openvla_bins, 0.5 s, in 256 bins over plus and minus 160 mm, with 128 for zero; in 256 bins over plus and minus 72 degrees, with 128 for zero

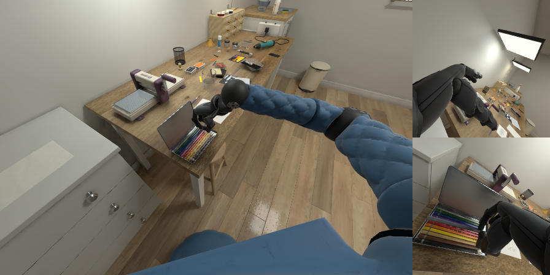R -13 -36 544, -2 66 75, -67 -57 48, 0, tips 17 36 107, 24 52 109, 6 45 64, -14 43 57. L -397 -107 227, 75 -32 58, 56 77 -30, 96, tips 17 13 122, 29 -106 124, 6 -107 125, -18 -107 121. Camera 464, 0 -63 -78

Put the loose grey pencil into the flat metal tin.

126 152 158 126 127 129 2 128 128 128 128 128 128 128 128 128 128 128 128 128 128 128 128 128 128 255 128 128 128 128 128 128 128 128 128 128 128 128
